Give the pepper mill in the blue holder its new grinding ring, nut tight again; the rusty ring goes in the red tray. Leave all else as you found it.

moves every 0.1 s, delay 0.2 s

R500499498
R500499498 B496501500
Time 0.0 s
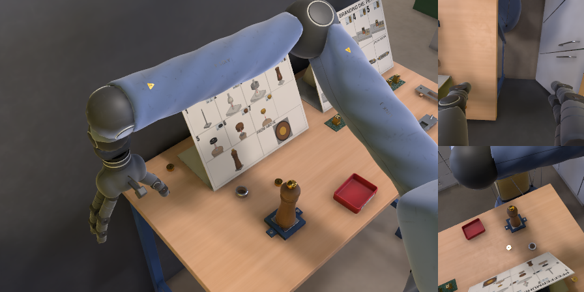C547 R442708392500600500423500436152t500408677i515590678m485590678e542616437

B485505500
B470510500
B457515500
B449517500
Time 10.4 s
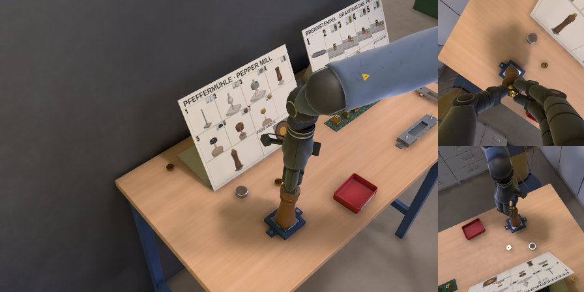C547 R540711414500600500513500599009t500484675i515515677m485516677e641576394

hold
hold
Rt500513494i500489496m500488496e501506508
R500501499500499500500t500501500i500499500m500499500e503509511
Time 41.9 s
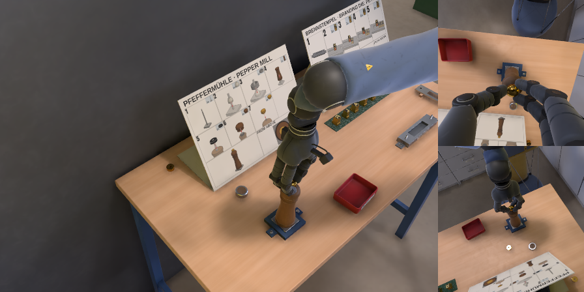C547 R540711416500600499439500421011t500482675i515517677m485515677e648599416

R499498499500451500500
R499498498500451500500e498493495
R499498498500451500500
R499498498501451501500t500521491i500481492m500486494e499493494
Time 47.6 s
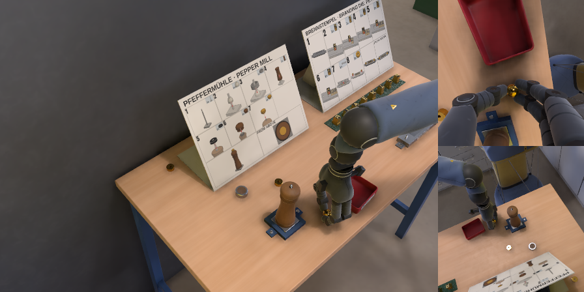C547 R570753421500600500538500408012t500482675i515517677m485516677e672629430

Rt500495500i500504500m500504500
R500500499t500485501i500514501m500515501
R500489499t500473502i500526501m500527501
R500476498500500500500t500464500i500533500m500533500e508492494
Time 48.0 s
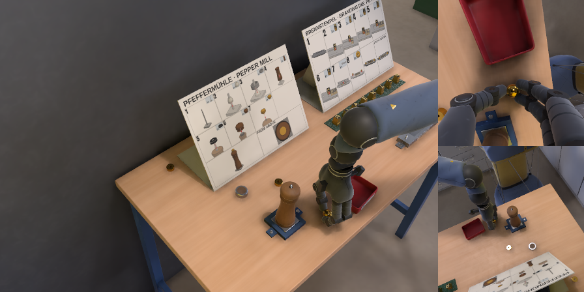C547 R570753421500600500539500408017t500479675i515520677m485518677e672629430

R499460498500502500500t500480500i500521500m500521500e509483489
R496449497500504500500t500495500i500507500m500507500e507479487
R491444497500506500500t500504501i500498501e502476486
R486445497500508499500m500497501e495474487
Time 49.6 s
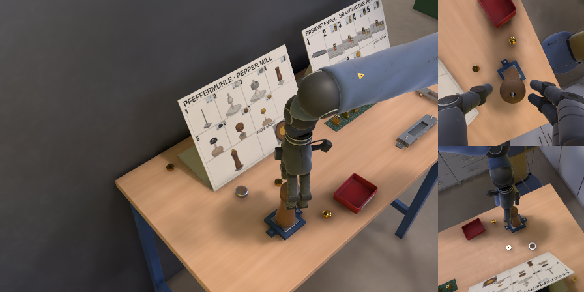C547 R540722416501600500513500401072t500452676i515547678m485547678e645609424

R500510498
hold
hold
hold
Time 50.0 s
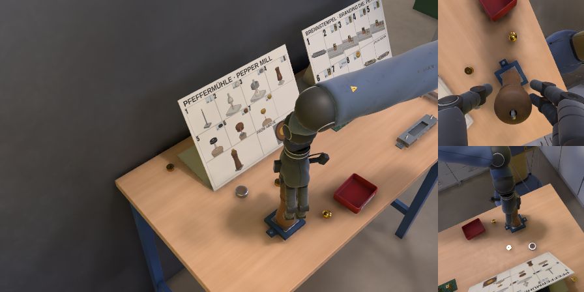C547 R540730416500600500513500401072t500452676i515547678m485547678e644612426

Rt500504500i500496500m500496500
R499498499500499500500t500512500i500488500m500488500
Rt500512500i500488500m500488500
Rt500512500i500488500m500488500
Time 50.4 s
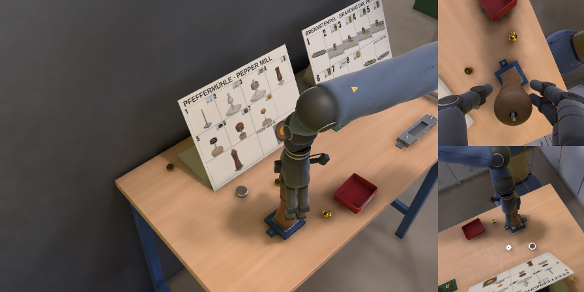C547 R540730416500600500513500401069t500454676i515545678m485545678e644612426

Rt500512500i500487500m500488500
Rt500512500i500488500m500488500
Rt500507499i500494499m500494499
Rt500501500i500499500m500499500
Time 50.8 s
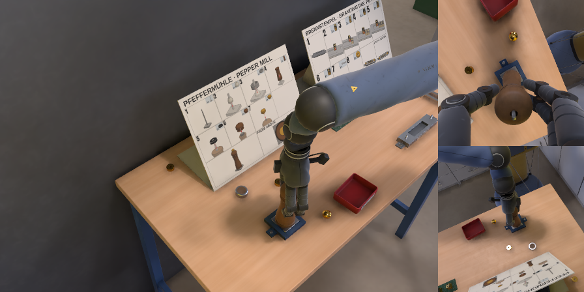C547 R540730416500600500514500401037t500470676i515529678m485530678e644612426

Rt500508497i500492498m500493498
Rt500517494i500486496m500487496
R500494498t500524491i500481494m500481494
R500488498t500522491m500483494
R500480499
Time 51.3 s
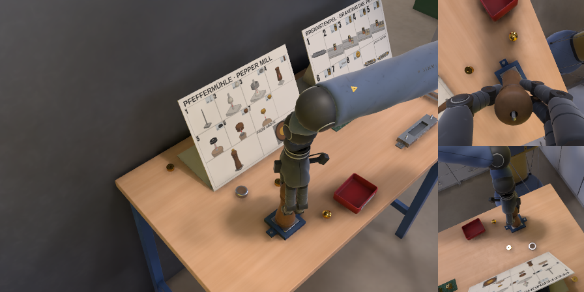C547 R540729416500600500514500401029t500474676i515525678m485526678e645612426

R500473499t500520492i500483494
R500464498t500519493m500484495e507485489
R500457498e507481486
R499453498e506480485
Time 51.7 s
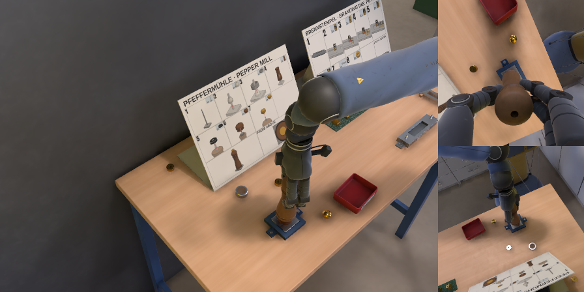C547 R540719416500600500514500401029t500474676i515526678m485526678e647607422

R499453499e505481485
R500453499e504482485
R500454499e503480483
R500459498t500518494i500484495m500485495e502473476
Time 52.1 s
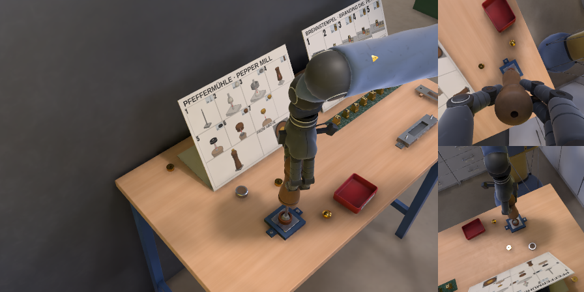C547 R540699416499600500514500401029t500474676i515525678m485526678e650598415

R499466498e500473476
R499478498e500485486
Re500496497
Ri500485495
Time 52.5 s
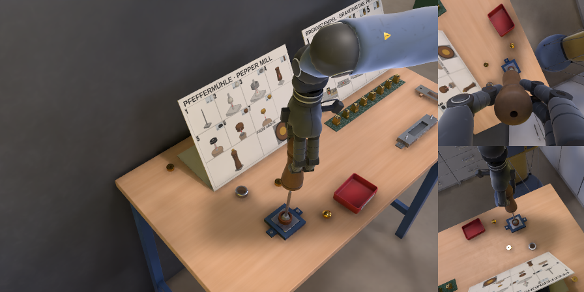C547 R540685416500600500514500401029t500474676i515525678m485526678e650588407

Rt500518494
R498498496m500486496
R491498488t500517494
R482499480
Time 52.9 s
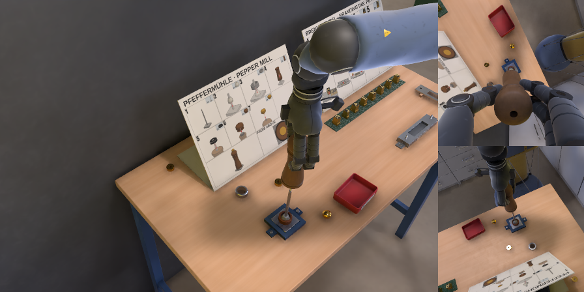C547 R540686416500600500514500401029t500474676i515525678m485526678e650588406

R474505473e476499501
R470512469e471501502
R470519468e470505506
R473525471e471508509
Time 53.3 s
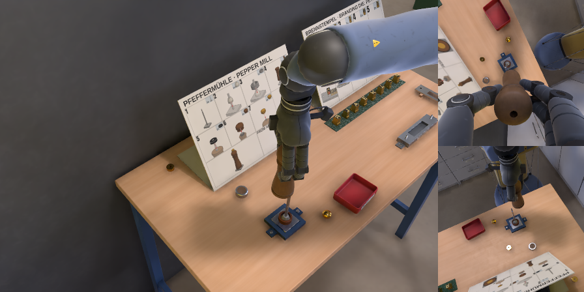C547 R530688406500600500514500401029t500474676i515525678m485526678e640587406

R477531475e473512512
R481536478e474516514
R484540482e477519516
R488543486e478521517
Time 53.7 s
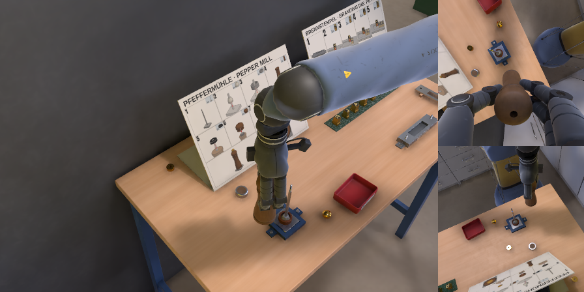C547 R520702395501600500514500401029t500474676i515525678m485526678e627590409

R492545490e482523518
R495544493e484524518
R498538496e488522516
R499530498e492518513
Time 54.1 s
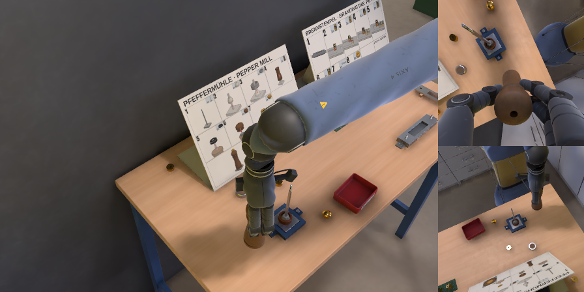C547 R516721391501600500514500401029t500474676i515525678m485526678e617599415

R500522499e495514510
R500516498e496512508
R500511498e498509506
R500508498
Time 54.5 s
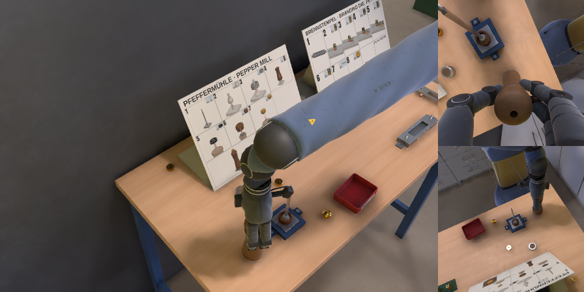C547 R515732391500600500514500401029t500474676i515525678m485526678e614604419

R500503499
hold
hold
R500501499t500513497i500490498m500490498
Rt500498503i500508504m500508504
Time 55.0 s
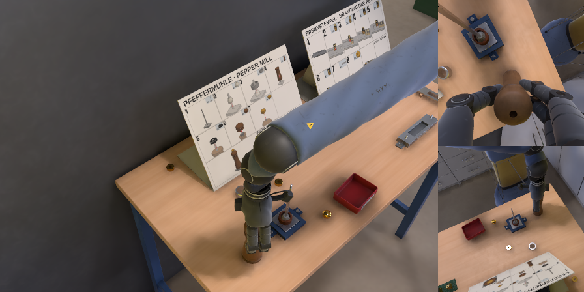C547 R515734391500600500514500401029t500474676i515525678m485525678e613605420

Rt500465508i500531508m500531508
Rt500448505i500555502m500555502
Rt500443497
Rt500464493i500528495m500528495
Rt500482494i500518495m500518495
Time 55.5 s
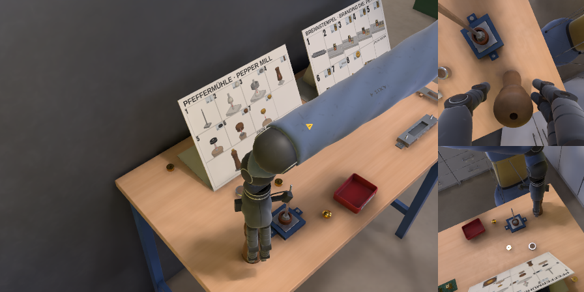C547 R515734391500600500514500401124t500426683i515572684m485572683e613606420

Rt500493497i500512496
hold
R500492499t500507499i500494499m500493499
R500481499t500512499i500489499m500489499
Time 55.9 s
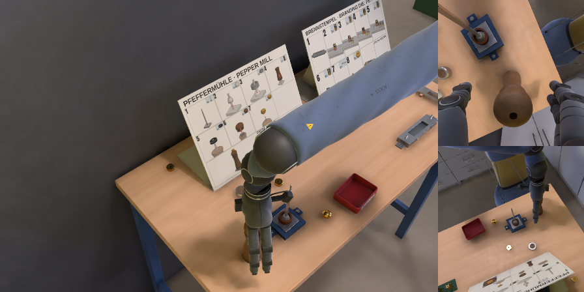C547 R515734391500600500514500401152t500408677i515589678m485589679e613606420

R500469498t500511499i500489499m500490499
R500460498t500510499i500490499m500490499e512481487
R503456502499500502500t500508500i500488500m500489500
R510457509497500506500t500507500i500487500m500488500
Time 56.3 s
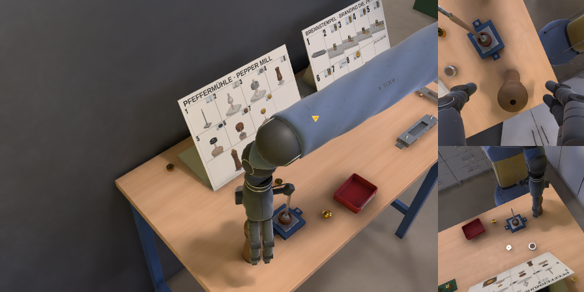C547 R515723391500600500514500401132t500422676i515576678m485576678e617600417

R517467517496500510500t500506500i500487500m500488500e560503506
R522481521494500512500t500506500i500487500m500488500e568512510
R523491522493500513500t500507500i500487500m500488500e571526515
R522495522493501514500t500508500i500487500m500488500e573538517
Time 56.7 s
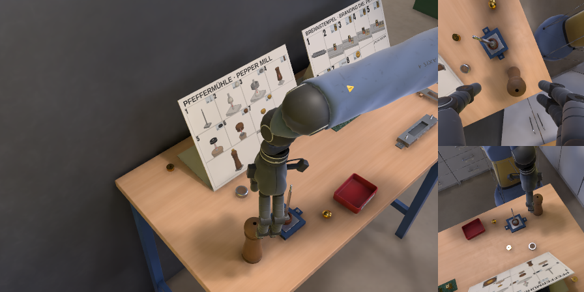C547 R522709397487599494515496401108t500430677i515560678m485561678e640600418

R522497523494501515500t500509500i500488496m500488498e573544515
R523499523494500515500t500510500i500488491m500488493e571547512
R524504523494500514500t500510500i500487484m500488488e567551509
R523515522494500513500t500510500i500489486m500487484e559553507
